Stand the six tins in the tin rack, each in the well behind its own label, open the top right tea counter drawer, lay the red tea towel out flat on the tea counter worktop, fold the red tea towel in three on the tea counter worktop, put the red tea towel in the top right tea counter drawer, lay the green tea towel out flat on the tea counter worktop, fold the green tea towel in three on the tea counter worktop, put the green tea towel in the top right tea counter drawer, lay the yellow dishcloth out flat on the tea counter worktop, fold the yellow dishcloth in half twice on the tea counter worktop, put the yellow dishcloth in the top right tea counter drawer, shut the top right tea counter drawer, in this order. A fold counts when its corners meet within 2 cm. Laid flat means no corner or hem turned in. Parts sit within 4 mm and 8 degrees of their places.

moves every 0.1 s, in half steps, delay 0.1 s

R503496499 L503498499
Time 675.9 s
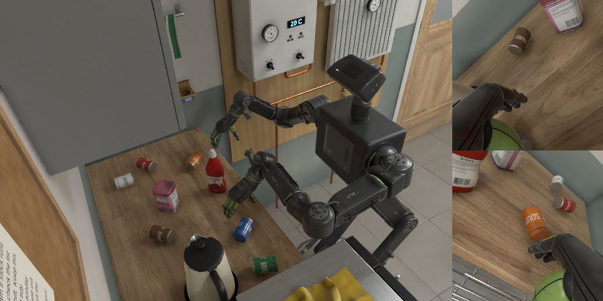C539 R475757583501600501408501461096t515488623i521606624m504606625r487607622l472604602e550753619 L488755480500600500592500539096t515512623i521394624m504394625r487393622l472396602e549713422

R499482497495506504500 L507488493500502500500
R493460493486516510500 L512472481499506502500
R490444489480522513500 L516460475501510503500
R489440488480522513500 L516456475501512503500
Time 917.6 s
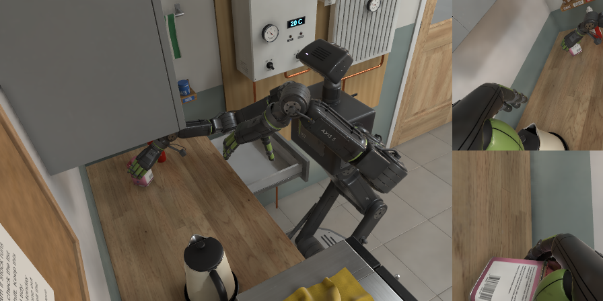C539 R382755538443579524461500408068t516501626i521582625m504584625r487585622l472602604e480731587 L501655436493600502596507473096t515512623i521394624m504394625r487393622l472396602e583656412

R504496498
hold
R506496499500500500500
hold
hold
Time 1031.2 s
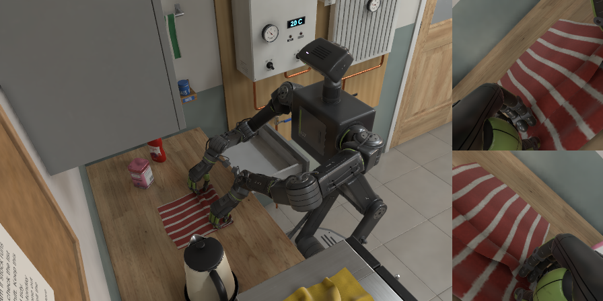C539 R446771519495600497414494450016t515531625i521562625m504562625r488563622l473565609e499752597 L468769476493600498596507528016t515468624i521437625m504437625r488437622l472434609e538689429

R496502495502500497500t500489500i500505500m500508500r500505500l500504500 L492502497501500498500t501510500i500495500m500492500r500495500l500495500
R496502495t500489500i500506500m500508500r500504500l500504500 L494502499499500497500t501510500i500495500m500492500r500495500l500495500
R496502495t500488500i500508500m500508500r500505500l500505500 L494502499t501512500i500493500m500490500r500494500l500494500
R495502497t500488500i500507500r500506500l500507500 L494500499501500498500t501512500i500493500m500490500r500494500l500494500
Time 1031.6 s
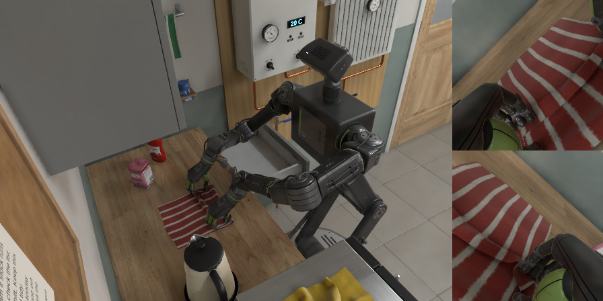C539 R445771518497600498414496450033t515523624i521569625m504572625r487569622l473571609e498752595 L466769475495600498596505528032t515476624i521431625m504428625r488430622l472428609e537689430

R496502495501500498500t500489500m500502500r500506500 L494500499t501513500i500492500m499490500r500493500l500494500
R496502495t500488499i500505500m500503500r500507500l500507500 L494502499t501513499i500493500m500495500r500493500l500493500
R496502495m500503500 L495500497t501511499i500494500m500499500r500494500l500494500
R498502496t500490499i500506500m500506500r500506500l500506500 L495500497t501512499i500493500m500497500r500492500l500492500
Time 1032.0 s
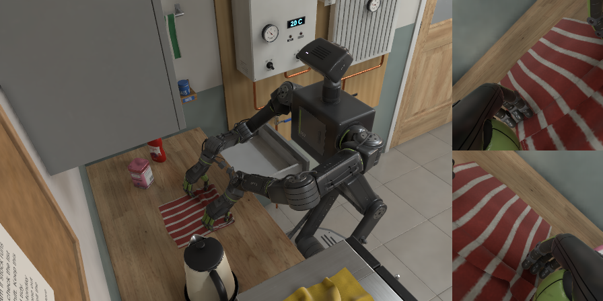C539 R443771517498600498413497450050t515511624i521576625m504577625r487577622l473579610e497751594 L464769475496600499596504528055t516490623i521422625m504418625r487422622l472420609e537690430

R498500496t500493500 L494500499500500500500
R496500495t500492500i500506500m500506500r500506500l500506500 L494502499t500509500i500493500m500494500r500493500l500493499
R496502495t500495501 L493500496500500500500
R496502495502500501500t500494500i500506500m500506500r500506500l500503500 L493500496t500507500i500493500m500493500r500493500l500494498
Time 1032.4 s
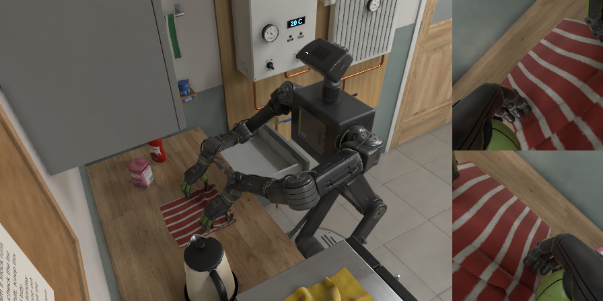C539 R442771516498600498413497450065t515503623i521583625m504583625r487584622l473587610e496751593 L462770474497600499596503528072t516501623i521414625m504413625r487413622l472411609e536690431

R496502495t501496500i500505500l500503499 L495500497
R495502497500500500500t501494500i500507500m500506500r500506500l500506498 L495500497t499506500i500493500m500493500r500493499l500494498
R495502497 L492500497500500500500
R496502495t500494500i500506500m500507500r500507500l499507497 L492500497t499505500i500494500m500494500r500494500l500496498
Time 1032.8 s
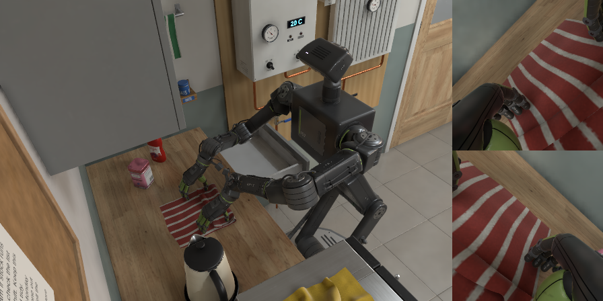C539 R440771516499600499413498450078t516497624i521590625m504590625r487590622l473591609e495750591 L461770474497600499596503528087t516508623i521406626m504406625r487406622l472404606e536690431

R496500495t500496500m500505500 L495500497i500495500m500495500r500495500l500497498
R496500495t500498500m500504500r500503500 L495500497t500501500
R498502496t500500501m500502500 Lt500498501
Rt500502501 Lt500496501
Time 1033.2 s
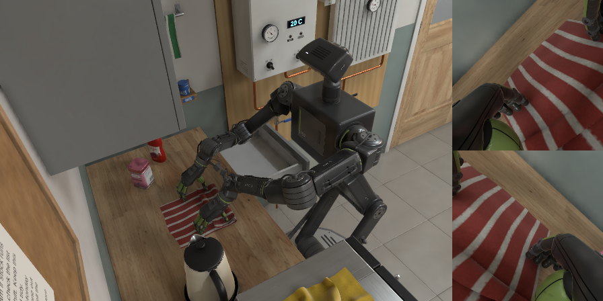C539 R439771515499600499413498450088t515492623i521595625m504595625r487596622l473593608e495750590 L459770473498600499596502528096t515513623i521400626m504400625r487400621l472403606e535691432

Rt500504501i500499500m500499500r500496500l499501500 L501500498t500494502
Rt500513502i500495501m500496500r500494500l499498501 Lt500494502
Rt501525502i500490501m500494500 Lt500493502
Rt501532501i499486501m500493500 Lt499493502
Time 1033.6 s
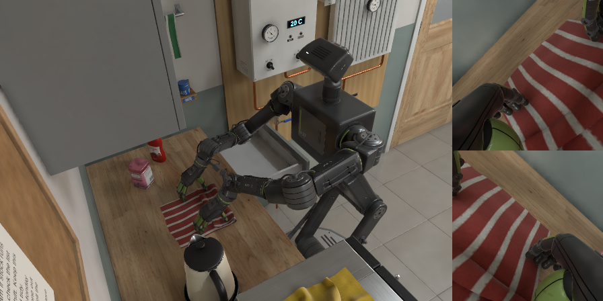C539 R439771515499600499413498450081t515496625i521592626m504593625r487591622l472592608e494750590 L459770473498600499596502528096t515511623i521400626m504400625r487400621l472403606e535691432

Rt500499499i500506499m500504500r500505500l500505498 Lt499493502
Rt500488498m500506500 Lt500493501
Rt500482498 Lt500493501
Rt500487498
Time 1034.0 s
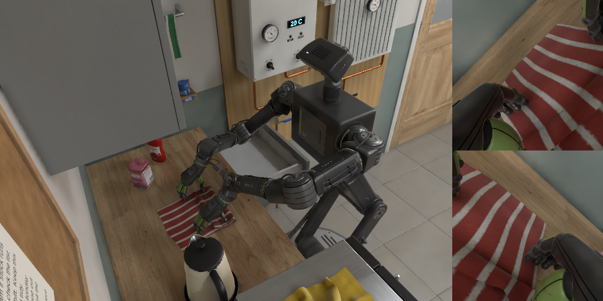C539 R439771514499600499413498450077t515502625i521594626m504594625r487595622l472596607e494750590 L459770473498600500596502528093t515508624i521400626m504400625r487400621l472403606e535691432

Rt501492498 Lt500494501
hold
Rt501498500 Lt501495501
Rt501499500
